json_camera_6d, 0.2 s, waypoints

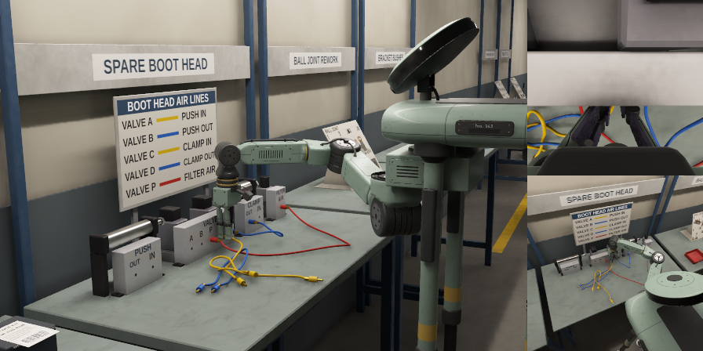R -111 176 1985, -1 98 20, 47 -17 87, 13. Base. Camera 576, -2 -98 -18
{"arm": {"position": [-0.111, 0.176, 1.985], "rotation": [-0.881, -0.102, 0.461, 0.472, -0.168, 0.865], "gripper": 0.013}, "base": [0.000, 0.000, 0.000]}

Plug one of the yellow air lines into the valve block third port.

{"arm": {"position": [-0.110, 0.176, 1.985], "rotation": [-0.887, -0.105, 0.450, 0.462, -0.170, 0.870], "gripper": 0.027}, "base": [0.000, 0.001, 0.000]}
